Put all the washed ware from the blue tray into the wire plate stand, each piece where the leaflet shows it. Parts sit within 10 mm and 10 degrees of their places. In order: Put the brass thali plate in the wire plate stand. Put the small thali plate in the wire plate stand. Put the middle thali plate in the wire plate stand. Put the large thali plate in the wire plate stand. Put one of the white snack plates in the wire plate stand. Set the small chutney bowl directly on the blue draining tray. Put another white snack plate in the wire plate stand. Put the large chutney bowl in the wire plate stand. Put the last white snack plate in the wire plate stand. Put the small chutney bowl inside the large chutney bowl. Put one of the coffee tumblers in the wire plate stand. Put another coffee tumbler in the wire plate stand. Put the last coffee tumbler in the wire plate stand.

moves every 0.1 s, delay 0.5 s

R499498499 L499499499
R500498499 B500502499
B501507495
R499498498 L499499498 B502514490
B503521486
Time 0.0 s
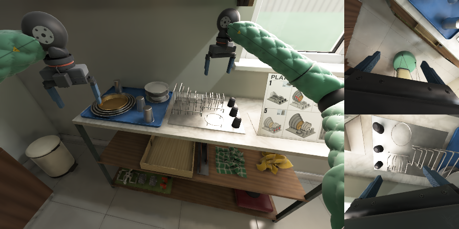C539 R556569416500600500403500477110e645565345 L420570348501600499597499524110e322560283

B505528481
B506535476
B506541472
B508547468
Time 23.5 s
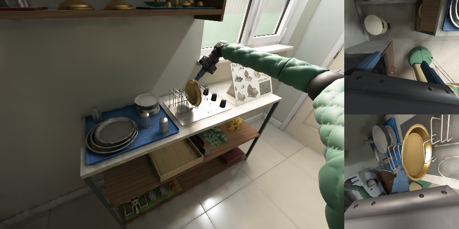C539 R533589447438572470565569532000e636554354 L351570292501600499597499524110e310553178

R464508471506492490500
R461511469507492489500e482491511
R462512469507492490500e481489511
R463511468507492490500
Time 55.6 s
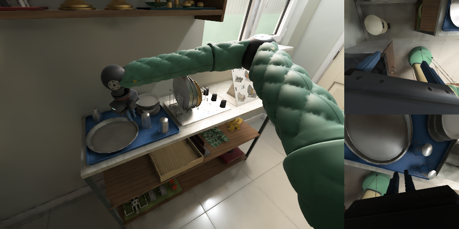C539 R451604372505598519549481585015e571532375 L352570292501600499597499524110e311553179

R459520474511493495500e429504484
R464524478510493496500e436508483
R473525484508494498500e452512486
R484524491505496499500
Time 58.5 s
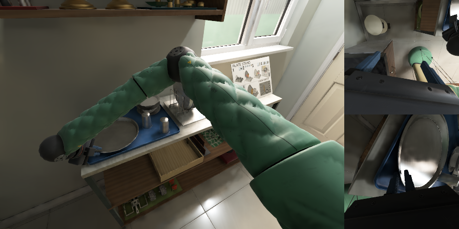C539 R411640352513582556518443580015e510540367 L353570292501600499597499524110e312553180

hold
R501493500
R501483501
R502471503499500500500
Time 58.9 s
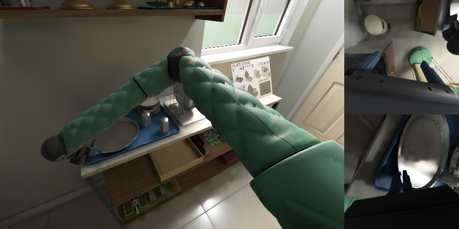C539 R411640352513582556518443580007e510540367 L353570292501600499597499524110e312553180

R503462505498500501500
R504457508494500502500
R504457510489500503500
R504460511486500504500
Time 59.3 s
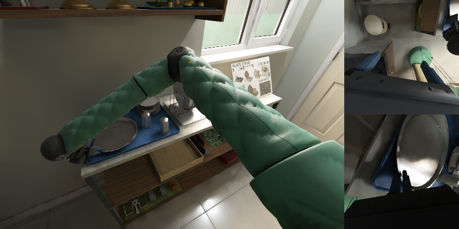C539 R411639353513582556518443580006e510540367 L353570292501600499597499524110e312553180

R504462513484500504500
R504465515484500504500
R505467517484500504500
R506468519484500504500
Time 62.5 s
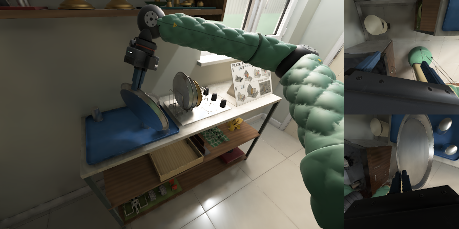C539 R467560360467590471552543574005e606539368 L352570292501600499597499524110e311553179

R548493517498509506500
R548494518498509506500
R547495518499509505500e536509469
R548496520499509506500e533507468
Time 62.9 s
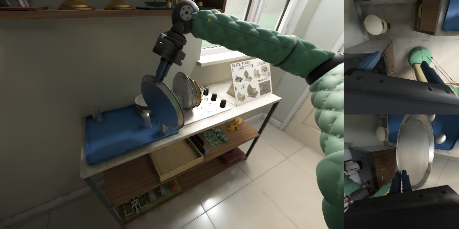C539 R484555364457586471557550565005e629542358 L352570292501600499597499524110e311553179

R543498520499508506500e526509473
R537502523499506505500e518508480
R527504523500505503500
R515505520
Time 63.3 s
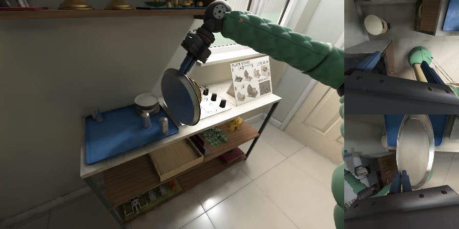C539 R507552374446580475561558554005e648547344 L351570292501600499597499524110e310553179

R508503514500501501500
hold
hold
R501498498
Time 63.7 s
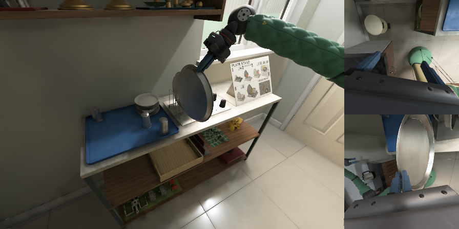C539 R524552384437575480562564546005e661550331 L351569292501600499597499524110e310553179

R501498499
hold
hold
R500499499
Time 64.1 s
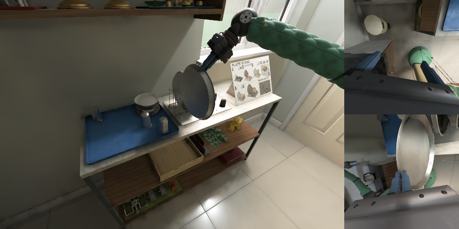C539 R527553389436575481562564545005e662551329 L351569292501600499597499524110e310553179

hold
hold
hold
R499499505500501502500
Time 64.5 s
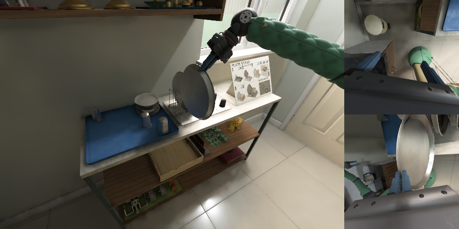C539 R527553389436575481562564545005e662551330 L351569292501600499597499524110e310553179

R496501510499501503500
R494504513
R494505514
R494504515
R494504515
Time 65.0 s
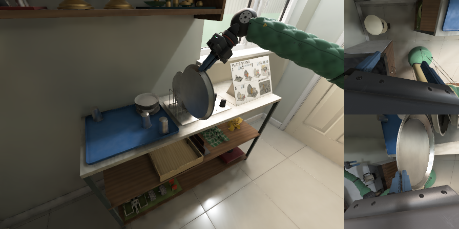C539 R527554389436575481562564545005e662551330 L351569292501600499597499524110e310553179

R492506518
R488507523
R487507528
R486507530
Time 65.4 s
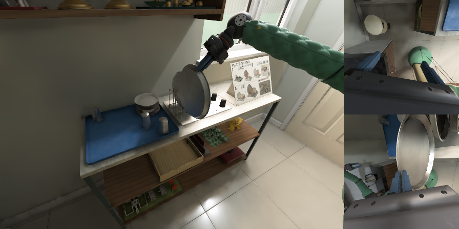C539 R524555394434573481561566544005e659552333 L351569292501600499597499524110e310553179

R487507530e477502521
R487507529e476501520
R487507528e475503521
R487509528e474506522
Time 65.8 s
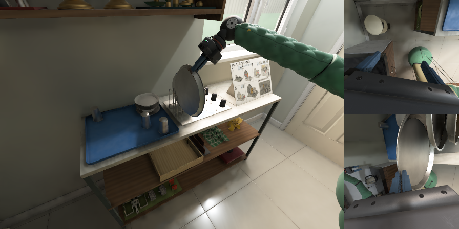C539 R521558401434573481561566544005e654554339 L351569292501600499597499524110e310553179

R488507525e476504519
R491507519
R495505511
R499506506
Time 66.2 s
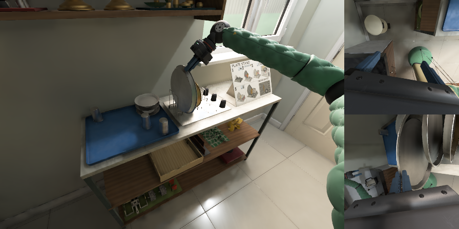C539 R513564416434573480561566544005e645555347 L351570292501600499597499524110e310553178

R500506503
R500506501
R500503500
hold
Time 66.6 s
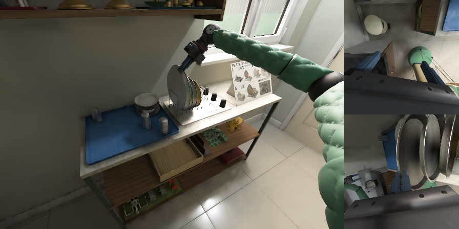C539 R508568427435573480561566544005e636556353 L351570292501600499597499524110e310553178

R501498499
hold
hold
hold
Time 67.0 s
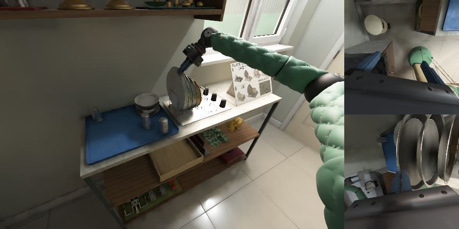C539 R507571429434573481561566544005e635557354 L351570292501600499597499524110e310553178

R502498499
R503498499
hold
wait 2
R501498499500500500514
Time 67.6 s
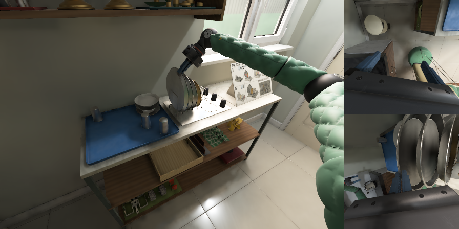C539 R506572429434573481561566544005e635558354 L351570292501600499597499524110e310553178

R501498499500500500510
hold
hold
R505495500
R512487502
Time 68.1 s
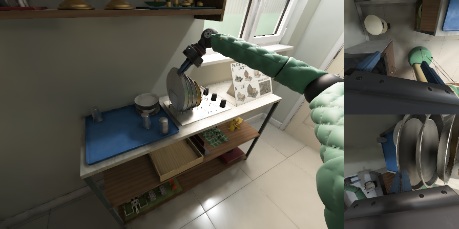C539 R507572429434573481561566544005e635558354 L351570292501600499597499524110e310553178

R519481495501500497500
R522479481503499491500
R517483471505498486500
R506489469506497484500
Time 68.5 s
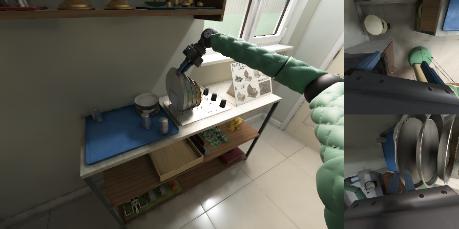C539 R507571429434573481561566544015e635558354 L351570292501600499597499524110e310553178

R494498472506495483500
R483504477507494482500e478480514
R475508481508494483500e471481518
R471510484509494484500e468483519
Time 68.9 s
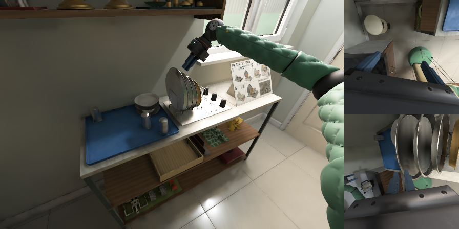C539 R514564425441579483566559546015e638553351 L351570292501600499597499524110e310553178

R470512487509494485500
R469514491510494485500
R467517495511493485500
R468520498511494486500
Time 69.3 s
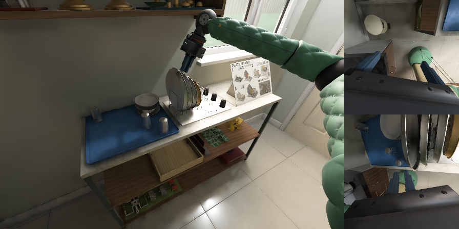C539 R511564415461591487574539555015e636545353 L351570292501600499597499524110e310553179

R467524500511494486500
R469526503511493486500
R469527505512493487500e452494516
R470525506513493488500
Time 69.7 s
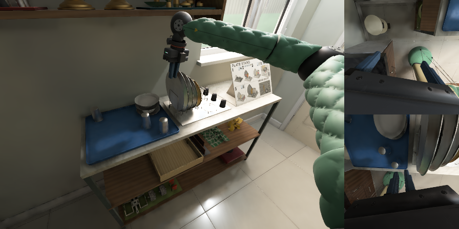C539 R496571410487599500574510567015e622538361 L351570292501600499597499524110e310553179

R469524505513493488500
R469522505513493488500
R468521505514493489500
R466521504514492489500
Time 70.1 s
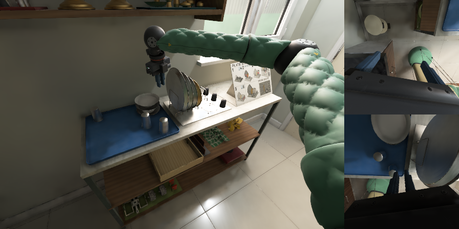C539 R483581410505599514567486573015e604535368 L352570292501600499597499524110e311553179

R466521504514492489500
R467522505514493490500
R470525505513493492500
R476528507512494493500
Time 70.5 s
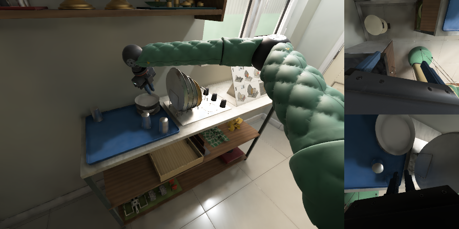C539 R468593413522591536553458574015e585532373 L352570292501600499597499524110e311553179

R486527508509495495500
R494524507505497497500
R500516506
hold
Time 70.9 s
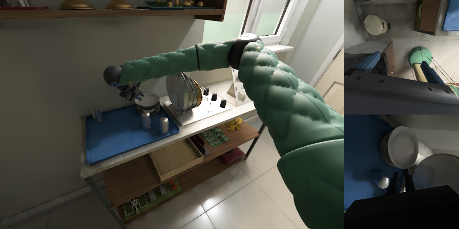C539 R453604416530577556537436568015e564532375 L352570292501600499597499524110e311553179

R501500499
hold
hold
hold
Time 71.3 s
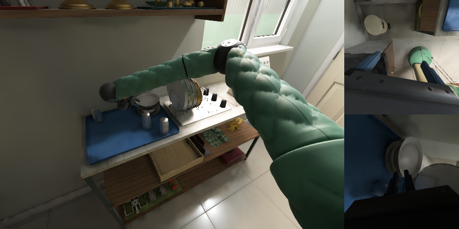C539 R448614419532568566528427562015e553536376 L353570292501600499597499524110e311553179

R504503504
R507508509e497504500
R508510512e497508501
R506509512e497509501
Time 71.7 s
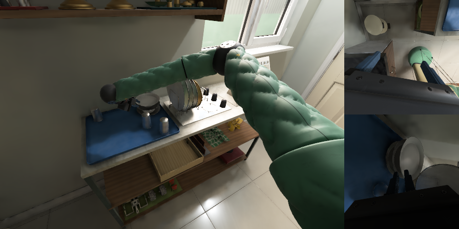C539 R447616419532568566528427562015e552537376 L352570292501600499597499524110e311553179

R506509509e497509501
R506508507e497510501
R504504504
hold
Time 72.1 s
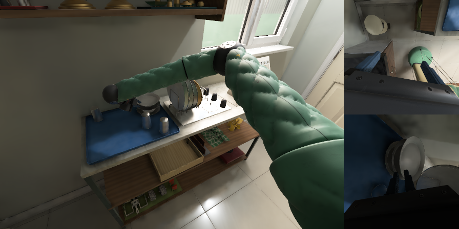C539 R449618422532568566528427562015e552537376 L352569292501600499597499524110e311553179

R501498500
R501497500500500500485
R501498499
hold
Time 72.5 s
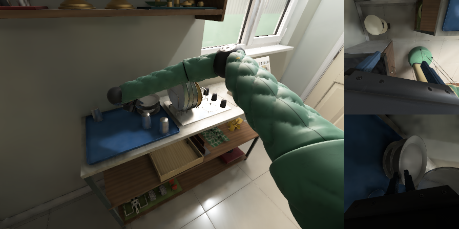C539 R451623426532568566528427562015e553540376 L352570292501600499597499524110e311553179

hold
R501498499
R502492499
R502485499500500501500
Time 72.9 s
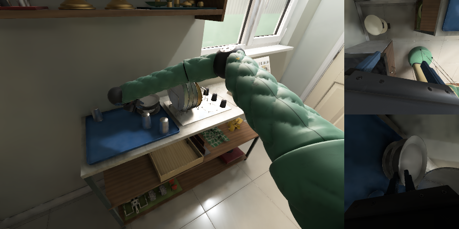C539 R451623427532568566528427562010e553540376 L352570292501600499597499524110e311553179

R502478498
R502476498
R501479498
R500485499
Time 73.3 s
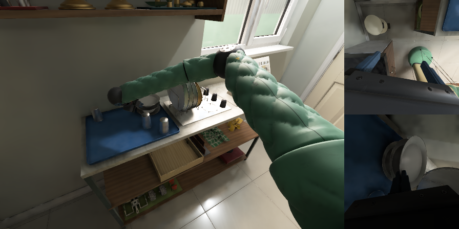C539 R451623426532568566528427562003e553540376 L352570292501600499597499524110e311553179

R500491500
hold
hold
hold
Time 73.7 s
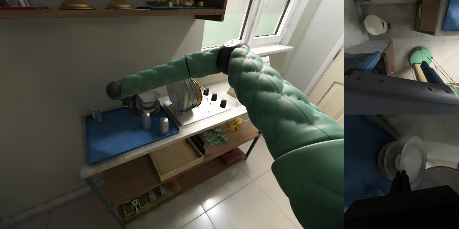C539 R451614426531569566529427562003e555536376 L352570292501600499597499524110e311553179

R505491494499500501500
R510483487497501502500
R517480477494502505500
R524483468490503507500
R529486462488504508500
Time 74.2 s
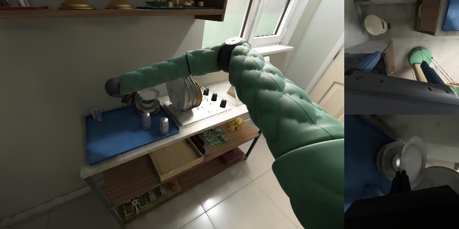C539 R451612426531569566529427562003e555534376 L352570292501600499597499524110e311553179

R530489458487504509500
R532490456487504510500e544505495
R534490456487505511500e546506493
R534490459487505511500
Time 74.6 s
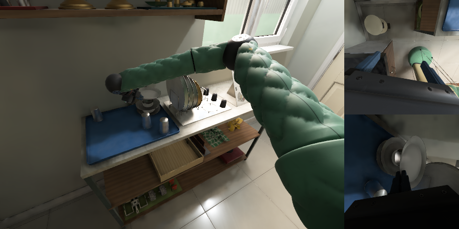C539 R453608422530571563531430564003e562532375 L352570292501600499597499524110e311553179

R536490461487504511500
R538490463487504511500
R541489466488505511500
R544487469489505511500e558511477
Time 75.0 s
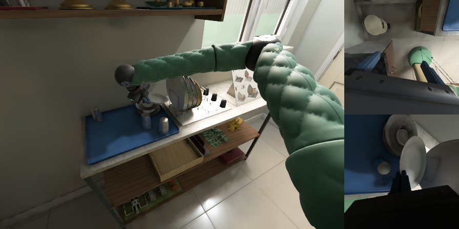C539 R465602406522585548543447574003e582533374 L352570292501600499597499524110e311553179

R546486472489504511500e560510472
R547486475489504511500e560511468
R547487479490505511500e559512464
R548487486491505511500
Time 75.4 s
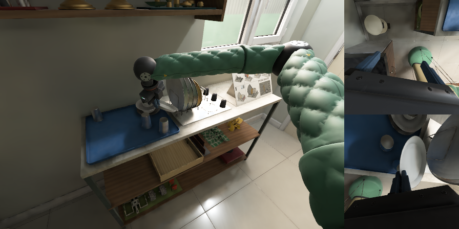C539 R482598387508596528555472578003e605537368 L352570292501600499597499524110e311553179

R549487493492505511500
R549485502493505512500
R548486510493506511500
R545488519494505510500e532508464
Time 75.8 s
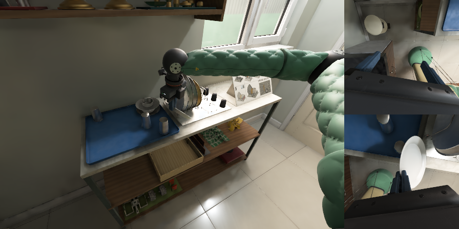C539 R500593375493599512563495577003e631541356 L352570292501600499597499524110e310553179

R541489527496505509500e525505470
R537489534497505508500e518505478
R534490539498505507500
R530491542499505506500
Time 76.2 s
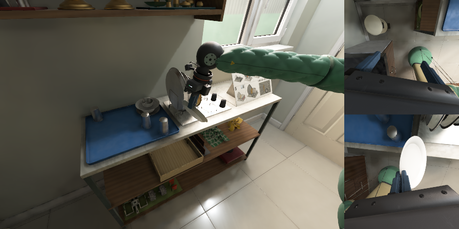C539 R518587372479598503568512573003e655546337 L351569292501600499597499524110e310553179

R528492544499505506500
R525494544499504507500
R522496546499504508500
R516496548499503509500e490503514
